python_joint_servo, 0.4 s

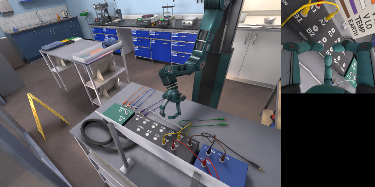R joints 17 14 92 44 -91 38, 593 -39 936, 75 4 -67, 31 -90 30, 25, tips 0 -21 137, 18 10 136, -18 10 136. Torso joints 759. Base. Camera 1043 224 1503, -59 -54 -60, -59 79 -12
arm.servo_j([0.297, 0.249, 1.603, 0.761, -1.594, 0.658])
arm.gripper.move(0.025)
arm.move_thumb(0.000, -0.021, 0.137)
arm.move_index(0.018, 0.010, 0.136)
arm.move_middle(-0.018, 0.010, 0.136)
torso.move(0.759)
base.move(0.000, 0.000, 0.000)

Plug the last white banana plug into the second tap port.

arm.servo_j([0.296, 0.236, 1.619, 0.654, -1.703, 0.390])
arm.move_index(0.017, 0.010, 0.136)
